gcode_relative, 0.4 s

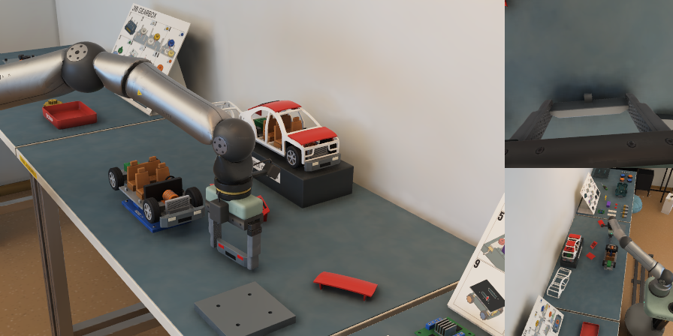R 498 -511 22, 0 0 -100, 15 -99 0, 97. Base. Camera -82 -1468 671, 50 77 -39, 84 -54 0

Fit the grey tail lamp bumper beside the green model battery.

G91 G1 X-3.7 Y47.6 Z71.0 A0.0 B-0.2 C-10.8 S86.8
